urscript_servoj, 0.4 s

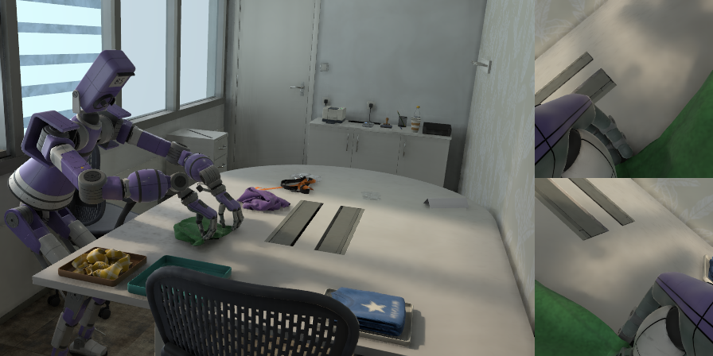R joints 98 31 -67 76 48 -62 33, 682 -133 63, 0 0 -100, 98 19 0, 0, tips 10 39 124, 19 51 126, 3 52 127, -13 47 122. L joints 99 25 -75 70 44 -57 42, 684 97 20, 0 0 -100, -99 15 0, 29, tips 15 -25 125, 21 -69 125, 4 -69 125, -13 -69 122. Torso joints 332. Base. Camera 1395 -1856 782, -27 93 -26, 96 29 6
servoj([1.7180, 0.5409, -1.1707, 1.3180, 0.8444, -1.0754, 0.5684]) # right
rq_move(255) # right
set_thumb([0.010, 0.039, 0.124]) # right
set_index([0.019, 0.051, 0.126]) # right
set_middle([0.003, 0.052, 0.127]) # right
set_ring([-0.013, 0.047, 0.122]) # right
servoj([1.7254, 0.4441, -1.3130, 1.2266, 0.7752, -0.9921, 0.7379]) # left
rq_move(179) # left
set_thumb([0.015, -0.025, 0.125]) # left
set_index([0.021, -0.069, 0.125]) # left
set_middle([0.004, -0.069, 0.125]) # left
set_ring([-0.013, -0.069, 0.122]) # left
set_torso([0.332])
set_base([0.000, 0.000, 0.0000])

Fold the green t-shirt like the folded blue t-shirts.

servoj([1.7180, 0.5405, -1.1706, 1.3167, 0.8450, -1.0750, 0.5674]) # right
set_thumb([0.017, 0.063, 0.114]) # right
set_index([0.020, 0.036, 0.119]) # right
set_middle([0.005, 0.041, 0.121]) # right
set_ring([-0.012, 0.048, 0.122]) # right
servoj([1.7199, 0.4424, -1.3142, 1.2241, 0.7686, -0.9862, 0.7405]) # left
rq_move(204) # left
set_thumb([0.015, -0.030, 0.124]) # left
set_index([0.021, -0.065, 0.125]) # left
set_middle([0.004, -0.064, 0.125]) # left
set_ring([-0.013, -0.063, 0.122]) # left
set_base([0.000, 0.000, -0.0001])
